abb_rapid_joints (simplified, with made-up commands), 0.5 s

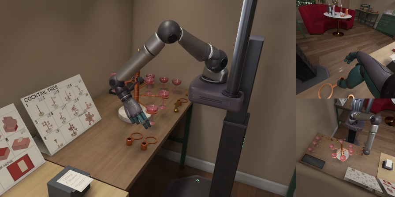R joints -57 64 -28 85 57 85 -120, 300 317 160, -36 -34 -87, -69 73 0, 66, tips 15 6 125, 24 88 125, 7 88 126, -10 40 66, -22 39 60. Torso joints 782. Base. Camera -151 1326 775, 37 -84 -41, -90 -42 6
MoveAbsJ [-56.7,63.6,-28.2,84.6,57.4,85.5,-119.9], v10, fine, tool0;
g_MoveTo 66.4;
Set_thumb [15.2,6.4,124.8];
Set_index [23.7,87.7,124.8];
Set_middle [6.5,87.9,125.5];
Set_ring [-9.9,40.3,65.8];
Set_little [-21.5,39.3,59.6];
Set_torso [782.0];
Set_base [0.0,0.0,0.0];

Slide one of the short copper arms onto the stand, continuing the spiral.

MoveAbsJ [-55.1,74.5,-25.2,78.2,60.0,81.3,-122.5], v200, fine, tool0;
g_MoveTo 66.9;
Set_thumb [15.3,6.0,124.8];
Set_index [23.7,87.0,125.3];
Set_middle [6.5,88.4,125.5];
Set_ring [-10.0,40.4,66.0];
Set_little [-20.8,39.4,59.3];
Set_torso [781.1];
Set_base [0.0,0.1,0.0];
